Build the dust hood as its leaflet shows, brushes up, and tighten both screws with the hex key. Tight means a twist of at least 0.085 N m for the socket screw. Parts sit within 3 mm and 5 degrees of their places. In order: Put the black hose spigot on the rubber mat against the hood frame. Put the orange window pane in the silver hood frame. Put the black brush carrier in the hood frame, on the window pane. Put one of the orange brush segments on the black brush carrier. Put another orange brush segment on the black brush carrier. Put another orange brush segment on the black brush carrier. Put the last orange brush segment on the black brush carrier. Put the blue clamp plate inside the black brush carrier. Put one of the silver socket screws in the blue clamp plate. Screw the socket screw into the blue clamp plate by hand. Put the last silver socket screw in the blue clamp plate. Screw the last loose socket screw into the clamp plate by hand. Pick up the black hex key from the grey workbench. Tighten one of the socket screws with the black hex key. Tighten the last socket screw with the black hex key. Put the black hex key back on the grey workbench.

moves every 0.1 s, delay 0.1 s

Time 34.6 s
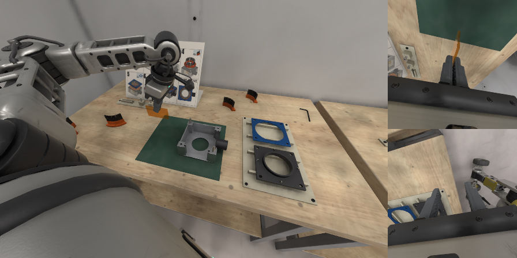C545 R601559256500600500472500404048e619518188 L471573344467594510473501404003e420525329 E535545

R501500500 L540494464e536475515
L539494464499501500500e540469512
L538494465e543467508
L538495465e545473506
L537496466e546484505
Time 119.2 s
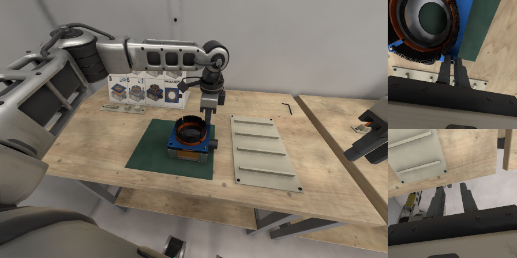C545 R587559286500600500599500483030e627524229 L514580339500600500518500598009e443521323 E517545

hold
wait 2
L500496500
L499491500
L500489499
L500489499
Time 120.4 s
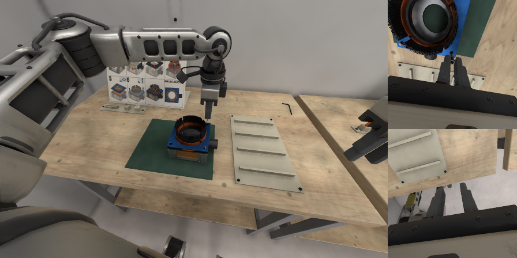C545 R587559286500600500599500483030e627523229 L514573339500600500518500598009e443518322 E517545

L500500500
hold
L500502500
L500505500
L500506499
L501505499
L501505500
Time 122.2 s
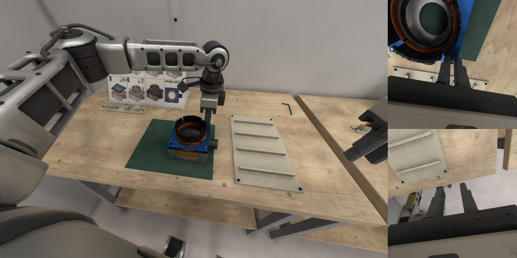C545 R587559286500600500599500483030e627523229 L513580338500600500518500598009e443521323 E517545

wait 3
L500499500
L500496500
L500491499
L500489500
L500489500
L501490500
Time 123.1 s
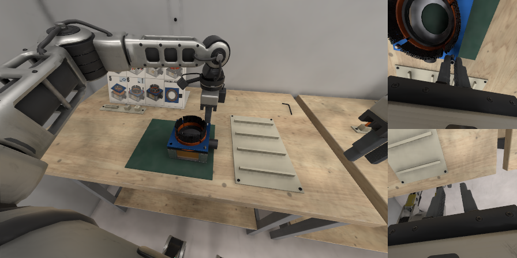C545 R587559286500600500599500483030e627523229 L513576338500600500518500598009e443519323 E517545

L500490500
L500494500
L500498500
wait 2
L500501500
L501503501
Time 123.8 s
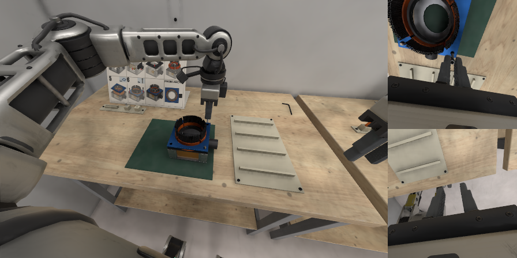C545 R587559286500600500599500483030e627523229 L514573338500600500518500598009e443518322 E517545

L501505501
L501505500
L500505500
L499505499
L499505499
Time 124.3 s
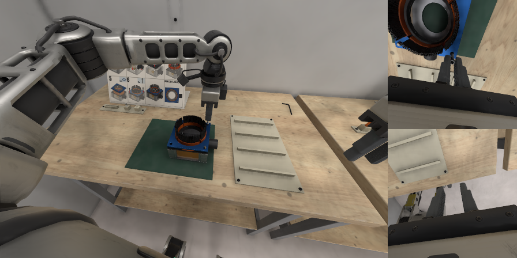C545 R587559286500600500599500483030e627523229 L514576338500600500518500598009e443519323 E517545

L500505500
L501505501
L500505501
L500505500
L499505500
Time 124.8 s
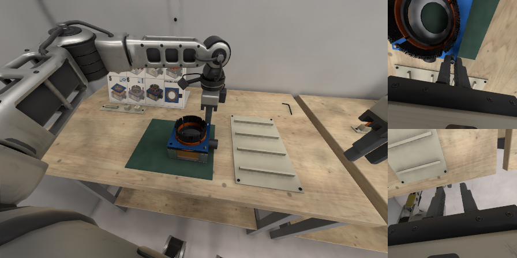C545 R587559286500600500599500483030e627523229 L514578338500600500518500598009e444520323 E517545

L500505500
L500505500
L500505500
L500505500
L500504501
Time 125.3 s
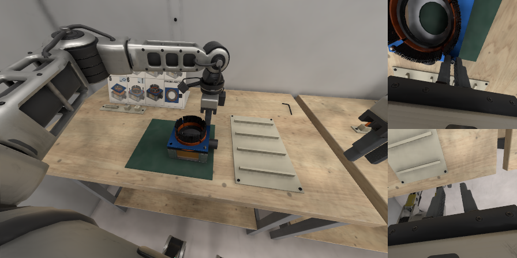C545 R587559286500600500599500483030e627523229 L514581338500600500518500598009e444522323 E517545

hold
L500500500
hold
hold
hold
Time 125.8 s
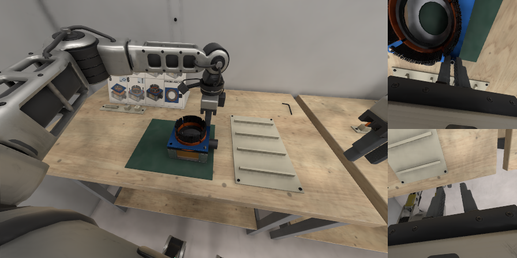C545 R587559286500600500599500483030e627524229 L514581338500600500518500598009e443522323 E517545

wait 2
L500500501500524500508
L500501501500549500500
L500501501500557500500
L500501501500557500500
L500501501500557500500
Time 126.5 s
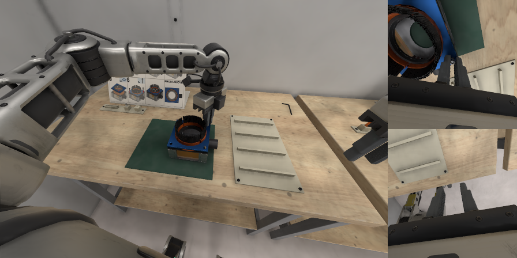C545 R587559286500600500599500483030e627524229 L514581339500600500582500557009e444523323 E517545

L500501500501558500500
L500501500501558500500
L500501500500558500500
L500501500500558500500
L500501500500557500500
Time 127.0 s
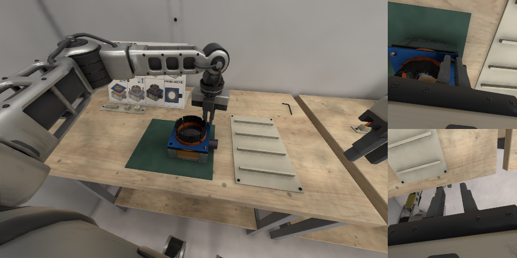C545 R587559286500600500599500483030e627524229 L514581339500600501588500453009e443525323 E517545

L500500500500557501500e501499500
L500500500500558501500
L500500500500558500500
L500501500500558500500
L500501500500558500500
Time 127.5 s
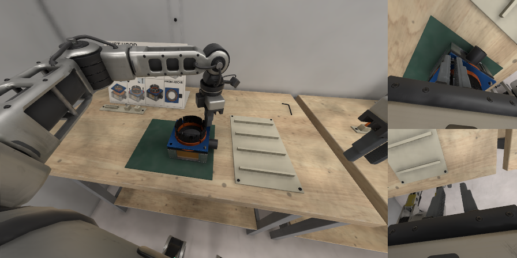C545 R587559286500600500599500483030e627524229 L514582338500600501499501400009e443526323 E517545

L500501501500558500500
L500501501500557500500
L500501501500557501500
L500501501500558501500
L500501501500558500500
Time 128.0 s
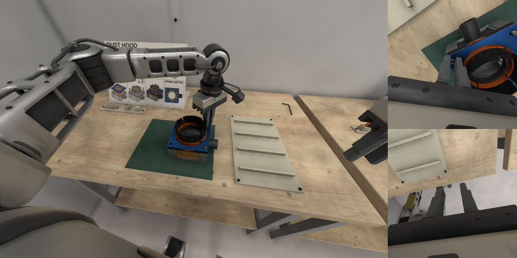C545 R587559286500600500599500483030e627524229 L514582338500600500417500445009e443527324 E517545

L500501501500558500500e501497500
L500501501500557500500
L500501501500557500500
L500501501500558500500
L501501501500558500500
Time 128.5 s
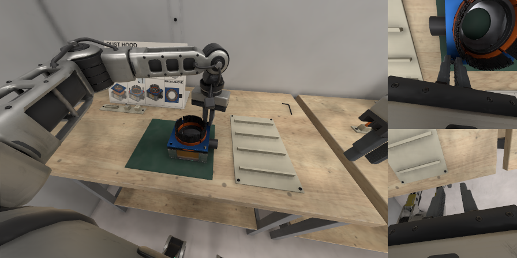C545 R587559286500600500599500483030e627523229 L514582338500600500418500558009e443527324 E517545

L501501501500554500500
L501501501501534500500
hold
hold
hold
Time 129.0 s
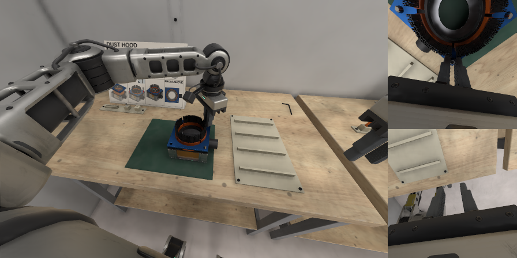C545 R587559286500600500599500483030e627523229 L514582338500600500458500591009e444528324 E517545

L501501501500476500515
L501500501500451500504
L500500500500442499500
L500499499500442499500
L500499500500443500500e501497500
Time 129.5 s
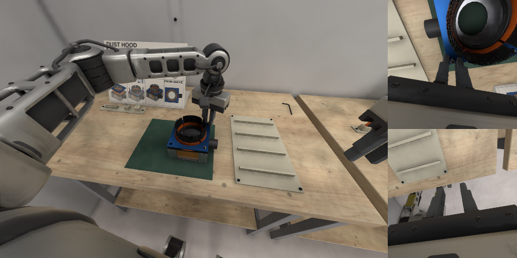C545 R587559286500600500599500483030e627523229 L514582338500600500406500533013e443528324 E517545

L500499500500443500500
L500499500500442500500
L500499500500442500500
L501499500500443500500
L501500500501443500500e501496500
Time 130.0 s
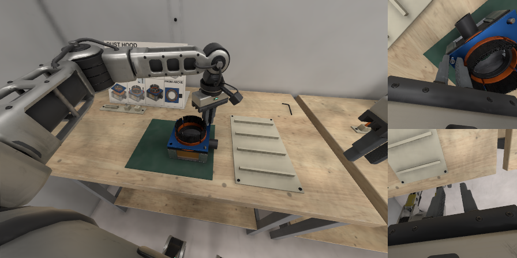C545 R587559286500600500599500483030e627524229 L514581338500600500420500441013e444527323 E517545

L500500500501442500500
L499500500500442499500
L499501500500442499500
L500501500500443500500
L500500500500443500500e502496500
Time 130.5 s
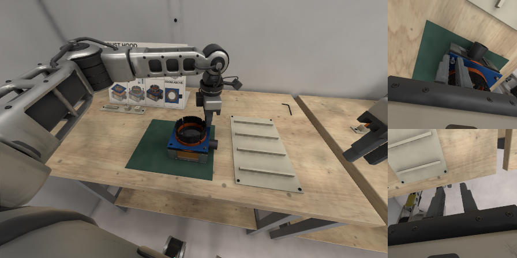C545 R587560286500600500599500483030e627524229 L514582339500600500526500403013e444526323 E517545

L500499500500442500500
L500499500500442500500
L500500500500442500500
L500500500500443500500
L500500500500443500500
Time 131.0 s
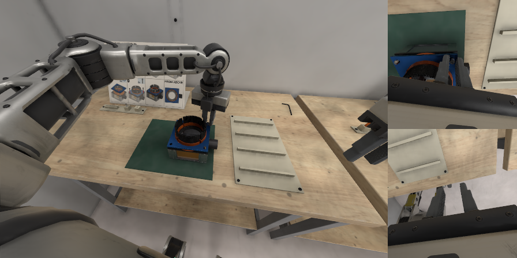C545 R587559286500600500599500483030e627524229 L514582339500600500597500478013e444525323 E517545

L500500500500442500500e499494499
L500500500500442500500
L500500500500443500500
L500500500500443500500
L500501500500442500500
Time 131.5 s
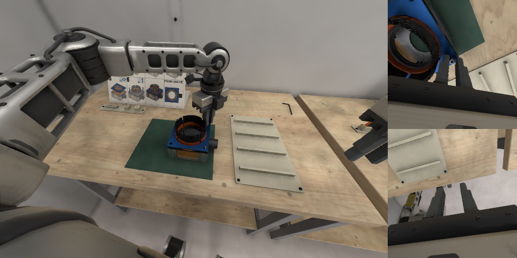C545 R587559286500600500599500483030e627523229 L514581339500600500565500576013e444522323 E517545

L500501500500450500500
L500500500500491500500
L500500500500534500495
L500500500500554500500
L500500500500557500500
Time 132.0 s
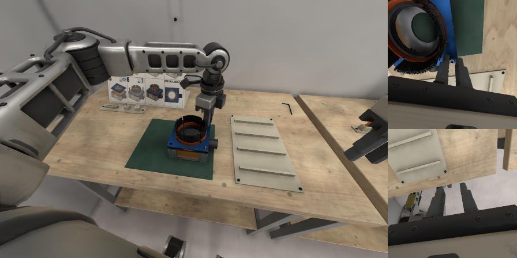C545 R587559286500600500599500483030e627523229 L514581338500600500569500572009e444523323 E517545

L500500501500557500500
L500500501500558500500
L500500501500558500500
L500500501500557500500e500499500
L500500501501557500500
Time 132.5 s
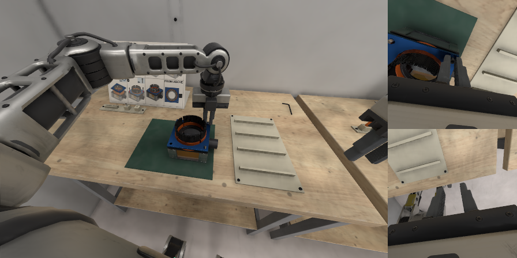C545 R587559286500600500599500483030e627523229 L514581339500600499596500473009e444524323 E517545

L500500501501558500500
L500500501500558500500
L500500501500558500500
L500500501500558500500
L500500501500557500500
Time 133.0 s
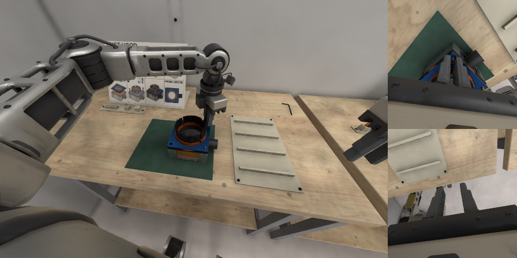C545 R587559286500600500599500483030e627524229 L514582339500600500520500402009e444526323 E517545

L500500501500557500500
L500500501500558500500
L500500501500558500500
L500500500500557500500
L500500500500557500500e501497500
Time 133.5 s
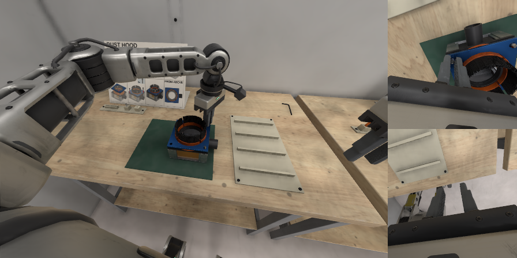C545 R587559286500600500599500483030e627524229 L514582338500600500430500428009e444527324 E517545

L500500500500558500500
L501500500500558500500
L501500501500558500500
L500500501500558500500
L500500501500557500500
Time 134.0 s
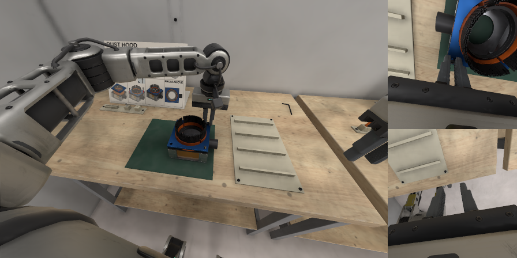C545 R587559286500600500599500483030e627524229 L514582338500600500408500539009e444527324 E517545

L500500501500557500500
L500500501500554500500
L500500501500534500500
hold
hold
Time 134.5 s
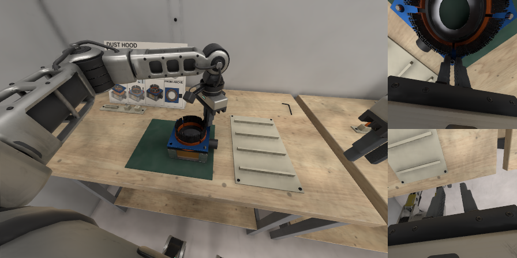C545 R587559286500600500599500483030e627524229 L514582338500600500458500591009e443528324 E517545

hold
L500500501500476500504
L500500500500451500500
L500500500500442500500
L500500499500442500500e501495500
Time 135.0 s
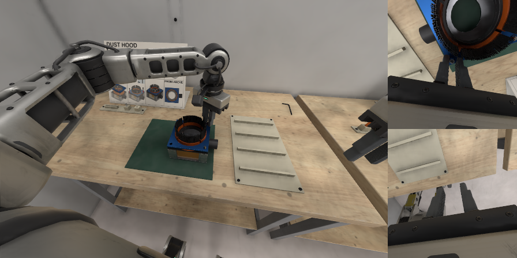C545 R587559286500600500599500483030e627524229 L514582338500600500422500562013e444528323 E517545

L500500500500443500500
L500500500501443500500
L500500500500442500500
L500499500500442500500
L500499500500442500500
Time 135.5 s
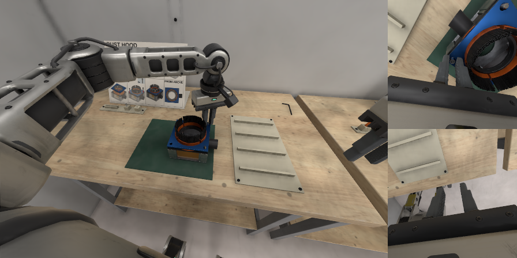C545 R587559286500600500599500483030e627524229 L514582338500600500414500450013e444527323 E517545

L500500500500443500500
L500500500500443500500
L500500500500442500500
L500500500501442500500e501496500
L500500500501442500500
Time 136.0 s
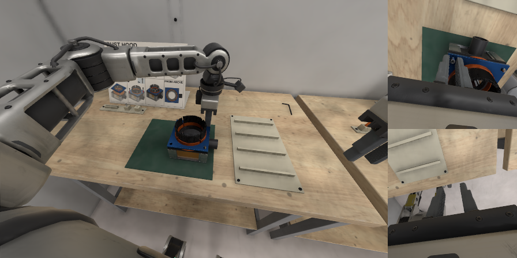C545 R587559286500600500599500483030e627524229 L514582339499600500504500400013e444526323 E517545

L500500500500443500500
L500500500500443499500
L500500500500442500500
L500500499500442500500e501496500
L501500499500443500500
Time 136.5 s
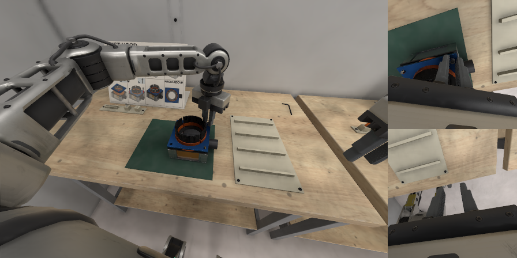C545 R587560286500600500599500483030e627524229 L514582339500600500591500458013e444525323 E517545

L500500500500443500500
L500500501500442500500
L500500501501442500500
L500500500500442500500e499494499
L500500499500443500500
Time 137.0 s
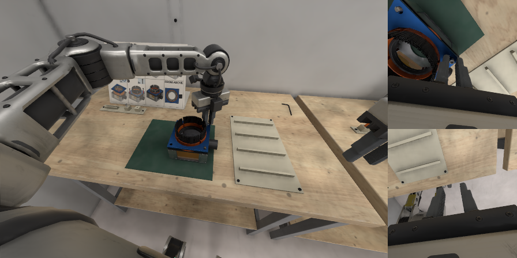C545 R587560286500600500599500483030e627524229 L514582339500600500580500560013e444523323 E517545

L500500500500443500500
L500500500500450500500
L500500500500490500500
L500500500500534500495
L500500500500554500500
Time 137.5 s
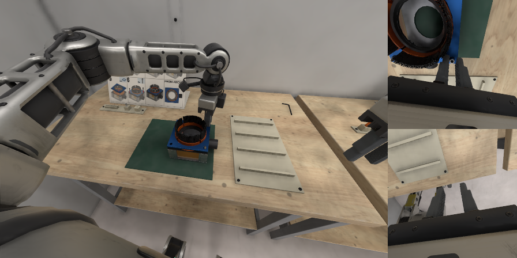C545 R587559286500600500599500483030e627524229 L514581338500600500552500586009e444522323 E517545

L500500501500557500500
L500500501500558500500
L500500501500558500500
L500500501500557500500
L500500501500557500500
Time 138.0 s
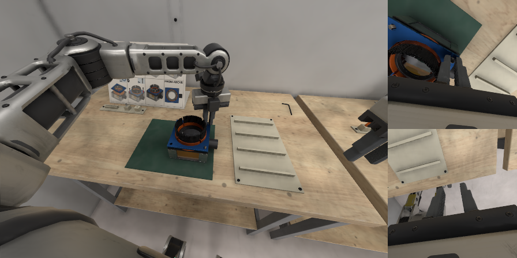C545 R587559286500600500599500483030e627524229 L514582338500600500600500494009e444525323 E517545

L501501501500558500500
L501501501501558500500
L501501501501558499500e500499500
L501500501500558500500
L501500500500558500500
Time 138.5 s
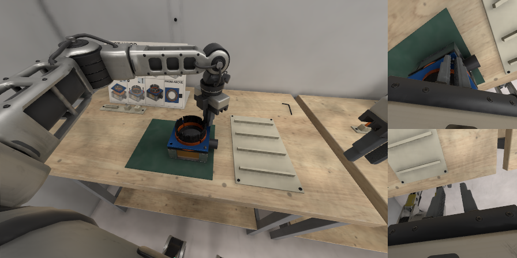C545 R587559286500600500599500483030e627523229 L514581339500600500551500414009e444525323 E517545

L501501500500557500500
L501501500500557500500
L501501500500558500500
L501501500499558500500
L501501500499558500500
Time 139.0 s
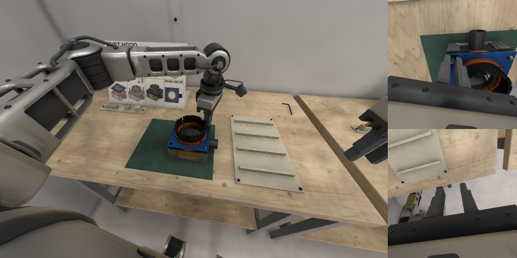C545 R587559286500600500599500483030e627523229 L514581338499600501447500415009e444526323 E517545

L501501501500558500500
L501501501500558499500
L500500501500557500500
L500500501500557500500e500498500
L501500501500558500500
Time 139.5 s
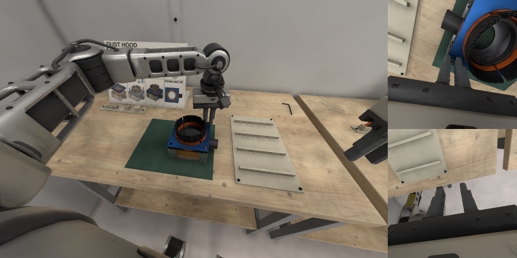C545 R587559286500600500599500483030e627523229 L514582338500600500402500518009e444527324 E517545

L501501501500558500500
L501501500500557500500
L501501500500553500500
L501501500500534500500
hold
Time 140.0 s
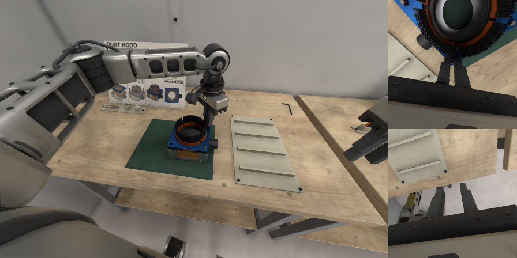C545 R587559286500600500599500483030e627524229 L514582338500600500456500590009e444528324 E517545

L501501500500502500500
hold
hold
L500501500500475499504
L500501500500451499500
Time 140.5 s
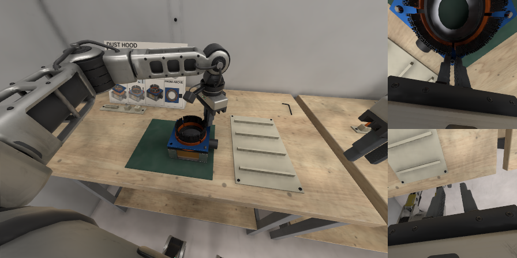C545 R587559286500600500599500483030e627524229 L514582338500600500454500589010e444528324 E517545

L500500500500443500500
L500500500500442500500e501496500
L500500500500442500500
L500500500500443500500
L500500500500443500500
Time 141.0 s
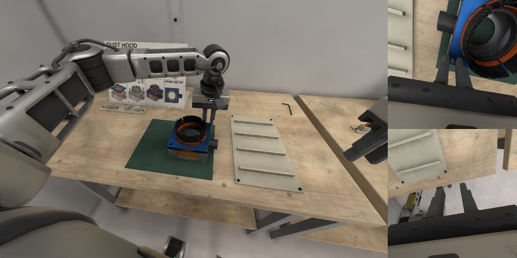C545 R587559286500600500599500483030e627524229 L514582338500600500400500491013e444527324 E517545

L500499500500442500500
L500499500500442500500
L500500500500442500500
L500500500501443500500e500497500
L500500500501443500500
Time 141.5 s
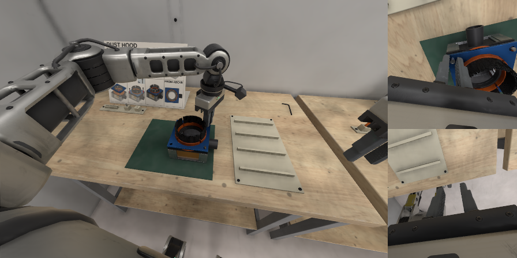C545 R587560286500600500599500483030e627524229 L514582338499600500462500408013e444527323 E517545

L500500500500442499500
L500501500500442499500
L500500500500442500500e499495499
L500500500500443500500
L500499500500443500500
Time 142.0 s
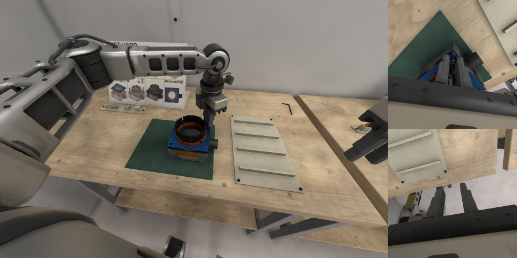C545 R587558286500600500599500483030e627523229 L514581339500600500564500423013e443524323 E517545

L500499500500442500500
L500500500500442500500
L500501500500443500500
L500501500500443500500
L500500500500442500500
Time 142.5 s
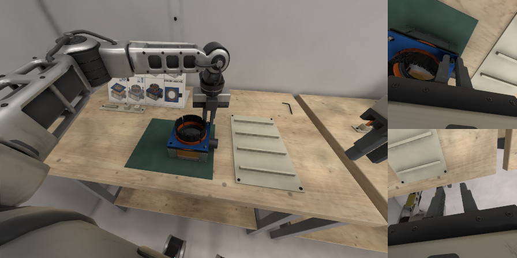C545 R587558286500600500599500483030e627523229 L514581339500600500598500521013e444523323 E517545

L500500500500442500500
L500500500500442500500
L500500500500442500500
L500500500500451500500e501495500
L500500500500491500500
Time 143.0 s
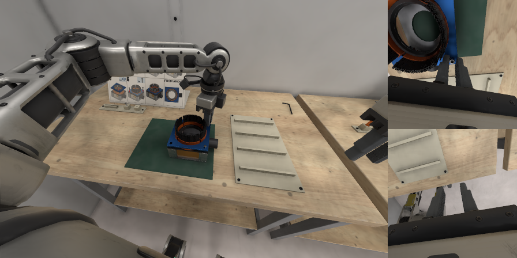C545 R587559286500600500599500483030e627523229 L514582338500600500531500595013e444523323 E517545

L500500500500534500495
L500501500500554500500
L500500500500557500500
L500500501500557500500
L500500501500558500500
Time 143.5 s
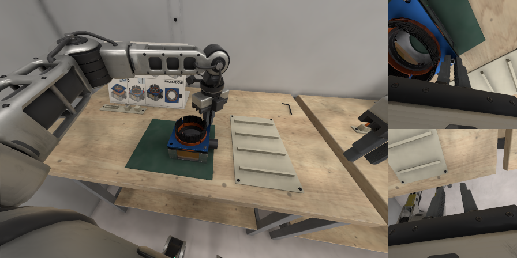C545 R587559286500600500599500483030e627524229 L514582338500600500593500537009e444524323 E517545

L500499501500558500500
L500499500500558500500
L501500500500558500500
L501500500500557500500e501500500
L501500500500557499500
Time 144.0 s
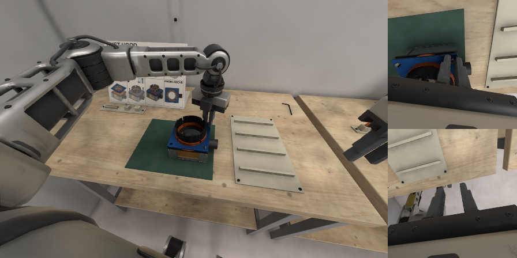C545 R587559286500600500599500483030e627524229 L514582339499600500576501435009e444525323 E517545

L501500500500558499500
L501500500500558500500
L501500500500558500500
L501500500500558500500
L500499500500557500500
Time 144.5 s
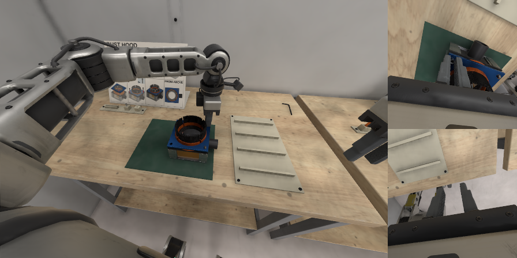C545 R587559286500600500599500483030e627524229 L514582338499600500477500403009e444527323 E517545

L500500500500557500500
L501500500500558500500e501498500
L501500500499558500500
L501500500499558500500
L500500500500558500500
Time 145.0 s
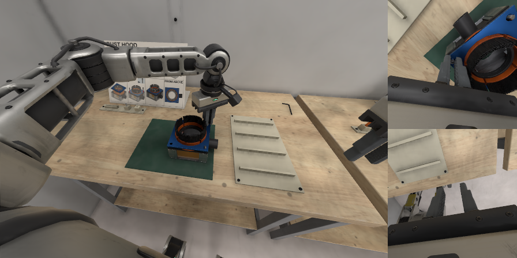C545 R587559286500600500599500483030e627523229 L514582338500600500403500475009e444527323 E517545

L500500500500557500500
L500500500500557500500
L500500500500558500500
L500500500500558500500
L500500500500554500500
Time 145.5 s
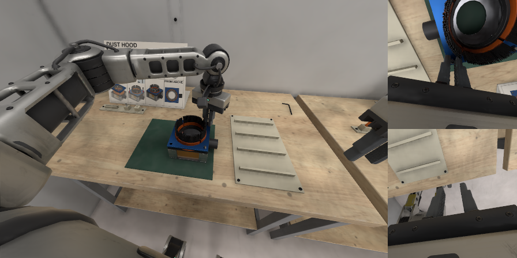C545 R587559286500600500599500483030e627523229 L514582338500600500425500566009e443528323 E517545

L500500500500533500500
L500500500500512500500
hold
hold
L500500500500475500504
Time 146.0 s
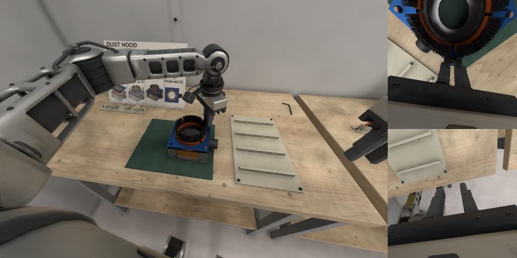C545 R587559286500600500599500483030e627523229 L514582338500600500458500591009e443528324 E517545

L500500500500451500500e501496500
L500500500500443500500
L500500500500443500500
L500500500500442500500
L500500500500442500500
